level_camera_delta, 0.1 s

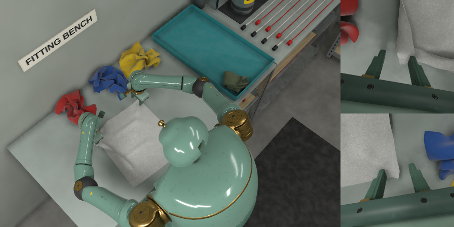R -159 1546 959, -12 99 12, -72 -17 68, 46. L -360 1548 742, -13 99 12, 71 17 -68, 46. Base. Camera 2330, 1 87 49, 100 -1 0

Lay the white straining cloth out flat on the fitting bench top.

R492500509500500500500 L492500507500500500500 B500500500
